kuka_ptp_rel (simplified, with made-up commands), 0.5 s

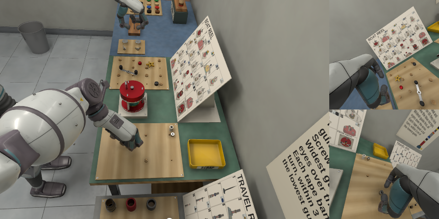R joints 78 49 -107 115 26 -81 115, 581 -212 30, 0 0 -100, 86 -51 0, 11, tips 24 35 133, 26 80 135, 9 55 92. L joints 60 68 -65 121 42 -65 58, 606 304 188, 0 0 -100, -100 0 0, 13, tips 24 -35 134, 26 -81 135, 9 -54 93. Torso joints 559. Base. Camera 643 -603 728, 11 62 -78, 99 -7 8

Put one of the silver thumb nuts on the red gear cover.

R: PTP_REL {A1 -1.29, A2 -0.48, A3 -0.02, A4 -1.90, A5 -1.04, A6 1.34, A7 0.06}
R: GRIP(9.9)
R: SET_index({index_x 0.5, index_y -1.0, index_z 0.0})
L: GRIP(13.3)
